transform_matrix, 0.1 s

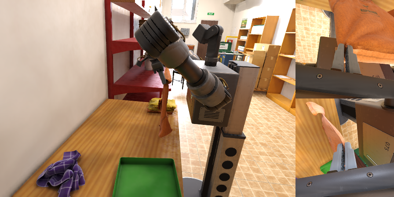R 286 -153 1215, -37 20 -91, -93 -4 37, 4. L 287 118 1183, -36 -20 -91, 7 -98 19, 6. Base. Camera 270 978 1414, 10 -93 -36, -99 -12 4
right matrix: -0.037 -0.930 -0.366 0.286 -0.979 -0.040 0.201 -0.153 -0.202 0.366 -0.909 1.215; gripper: 0.004
left matrix: 0.928 0.075 -0.364 0.287 0.000 -0.980 -0.200 0.118 -0.372 0.186 -0.909 1.183; gripper: 0.006
base: 0.000 0.000 0.000

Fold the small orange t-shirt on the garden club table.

right matrix: -0.035 -0.932 -0.360 0.297 -0.979 -0.040 0.201 -0.152 -0.202 0.360 -0.911 1.189; gripper: 0.000
left matrix: 0.931 0.073 -0.358 0.297 -0.001 -0.979 -0.202 0.120 -0.365 0.188 -0.912 1.148; gripper: 0.007
